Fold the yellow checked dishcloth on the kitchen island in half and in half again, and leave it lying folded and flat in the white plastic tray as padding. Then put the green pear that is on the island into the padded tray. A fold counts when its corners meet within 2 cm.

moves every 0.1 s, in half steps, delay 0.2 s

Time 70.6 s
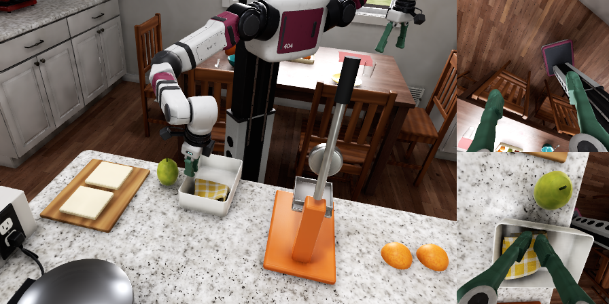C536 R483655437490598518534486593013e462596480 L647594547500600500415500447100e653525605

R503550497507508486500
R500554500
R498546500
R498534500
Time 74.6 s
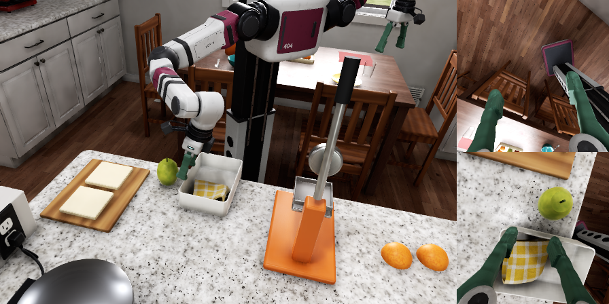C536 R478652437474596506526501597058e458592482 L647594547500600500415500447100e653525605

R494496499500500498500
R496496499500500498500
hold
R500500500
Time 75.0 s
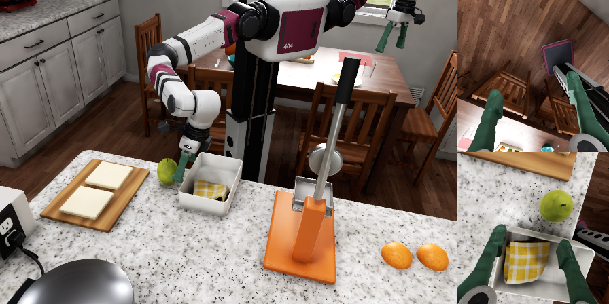C536 R477651437476597506526500597089e458590483 L647594547500600500415500447100e653525605

hold
hold
hold
R507500496500484500460
R514502490502468500460
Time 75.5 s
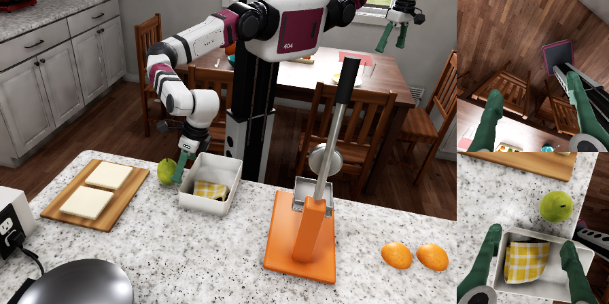C536 R477651437476597506526500597095e458590483 L647594547500600500415500447100e653525605

R518502490501464498460
R518504490500464498500
R518504490500462500460
R516502490500462500460
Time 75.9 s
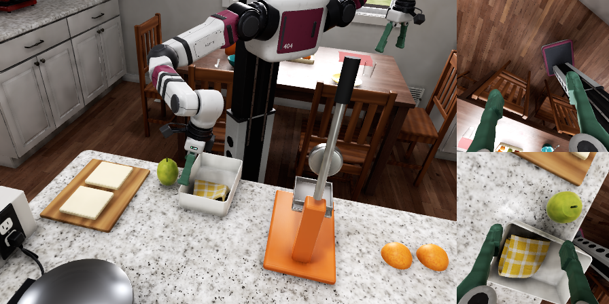C536 R480652434476597500501500600085e459591482 L647594547500600500415500447100e653525605

R516502488500464498460
R516502490501464498465
R518502490502464500500
R518502488500464500500
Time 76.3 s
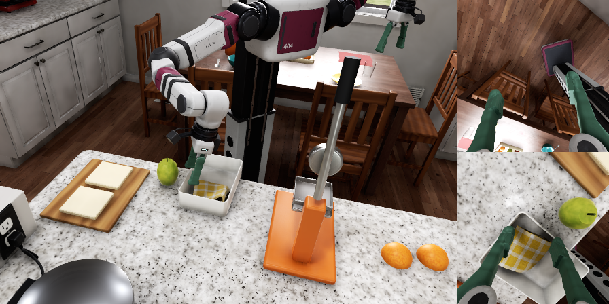C536 R484652432478597494472499596050e459593482 L647594547500600500415500447100e653525605

R516502488500462498500
R516502490500462498500
R517504492500464500500
R518504490502464500500
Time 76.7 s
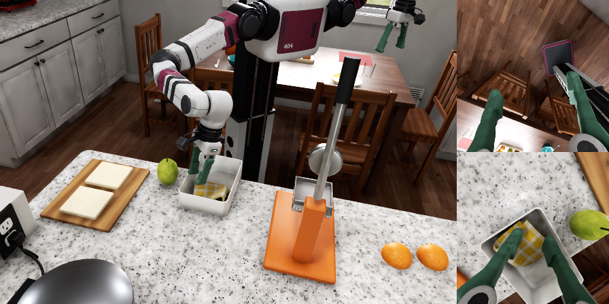C536 R487653429481597488446499584033e460594482 L647594547500600500415500447100e653525605

R516510490501464498500
R514522490500464498500
R507544496500468500500
R502558500500474500500
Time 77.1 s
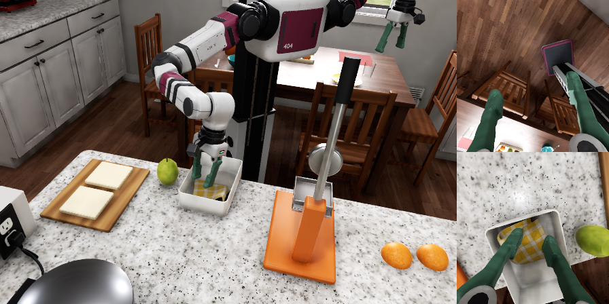C536 R491656427485598484425499566033e461597482 L647594547500600500415500447100e653525605

R500556500500486498500
R500546500
R500532500
R500520500
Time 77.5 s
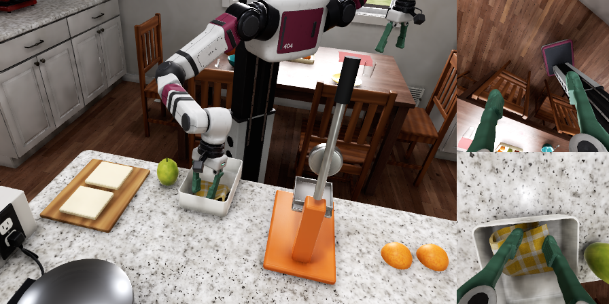C536 R491667427488598483418500557033e463605485 L647594547500600500415500447100e653525605

R499510502
R499504506500502500500
R498504511500504500500
R499506513500504502500
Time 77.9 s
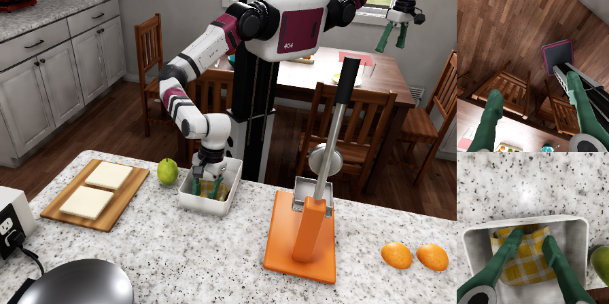C536 R491669428488598482418500557033e464606485 L647595547500600500415500447100e653525605

R500506516502506501500
R500504518502506500500
R498504517
R499504513502504500500
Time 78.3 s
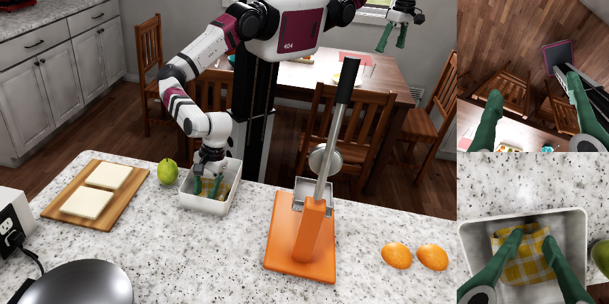C536 R492669430487598483420500560033e463606487 L647595547500600500415500447100e653525605

R498498507
R497490503
R492478494
R487470487
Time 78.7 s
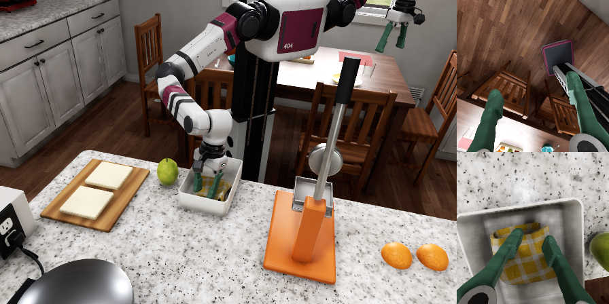C536 R491668432487598483421500561033e461605487 L647595547500600500415500447100e653525605

R483480481500502502500
R486494483
R491500490
hold
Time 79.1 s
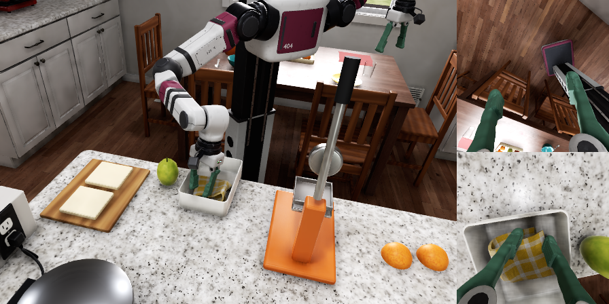C536 R488664429486598484421499562033e461602485 L647594547500600500415500447100e653525605

hold
hold
R499516502500498500500
R497532503
R497530503500498500500
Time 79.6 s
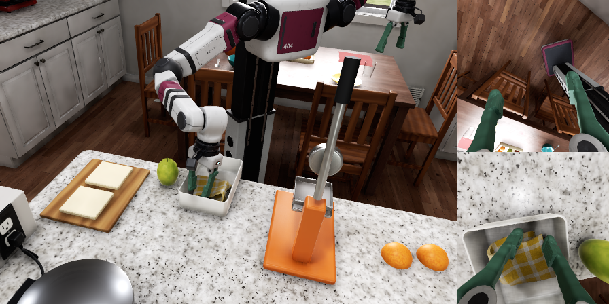C536 R488665428486598484421499562033e461602485 L647594547500600500415500447100e653525605

R499522502
R500516500
R500512500
hold
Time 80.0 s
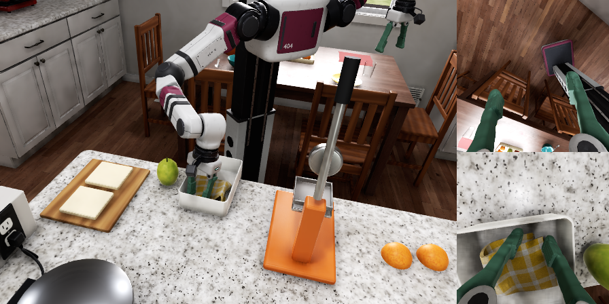C536 R487671429487598484420499561033e462606486 L647594547500600500415500447100e653525605

R498508500500500500500
hold
hold
R498508500500500500490
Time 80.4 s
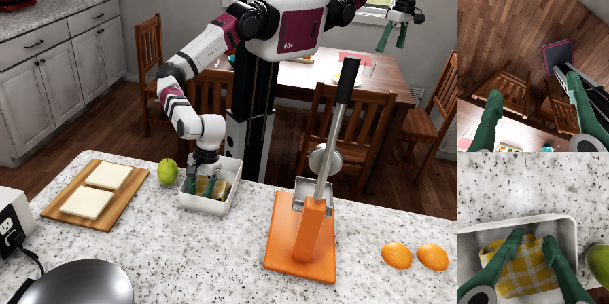C536 R487671429487598483420500560033e462606487 L647595547500600500415500447100e653525605

hold
hold
hold
hold
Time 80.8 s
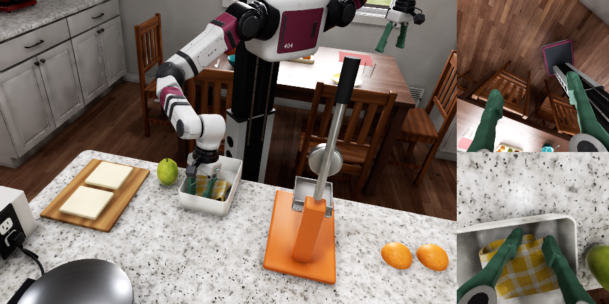C536 R488671429487598483420500560030e462606487 L647595547500600500415500447100e653525605

hold
hold
hold
R498506500502500501495
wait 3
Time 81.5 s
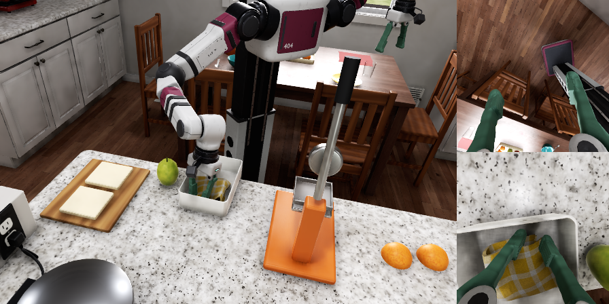C536 R488671429487598483420500560023e462606487 L647594547500600500415500447100e653525605

hold
hold
hold
hold
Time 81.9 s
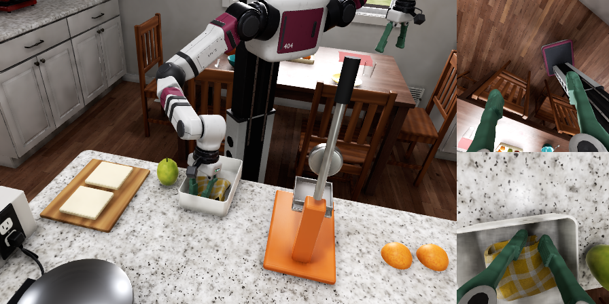C536 R488671429487598483420500560019e462606487 L647594547500600500415500447100e653525605

R498500499
R498492499
R498478500
R500458500
R500442500
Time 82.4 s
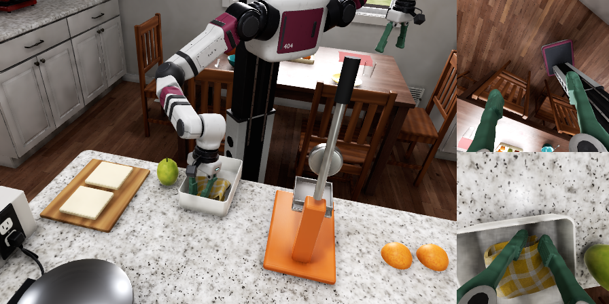C536 R487669429487598484420499560018e461604486 L647594547500600500415500447100e653525605

R500436502
R500448502
R500476500
hold
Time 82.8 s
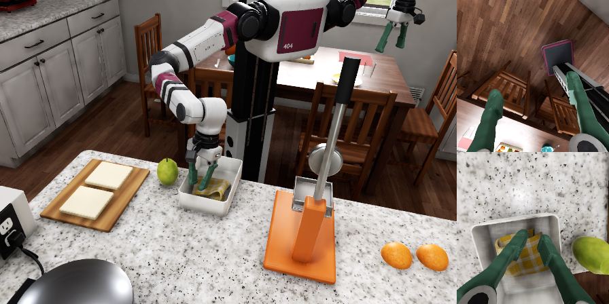C536 R487656429487598483420499560018e458594484 L647594547500600500415500447100e653525605

hold
hold
R504502499499486496526
R506502501498470492500
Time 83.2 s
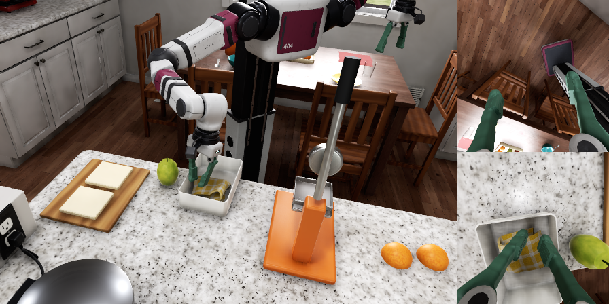C536 R487656429487598484420499560018e458594484 L647594547500600500415500447100e653525605

R504502501496466493500
R504504499498466492500
R506504499498464492500
R506506499498464492500
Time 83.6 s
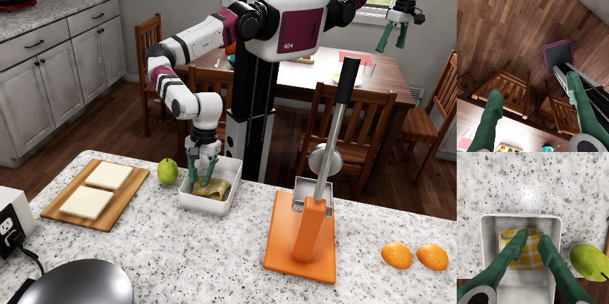C536 R488657429496598480408505540023e456591486 L647594547500600500415500447100e653525605

R506506499498466492500
R506504499498466492500
R504504501498464492500
R504504501498464492500
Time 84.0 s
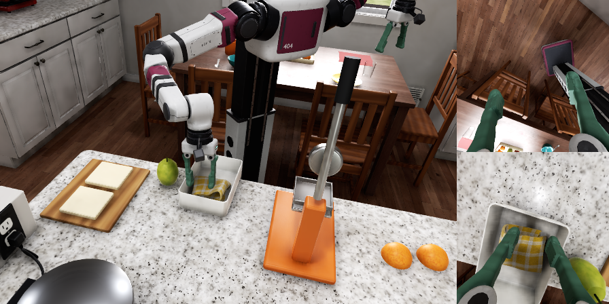C536 R490658428508598479402511514044e454590488 L647594547500600500415500447100e653525605

R506504501498466492500
R506508501498468492500
R506524499499480496500
R508538498
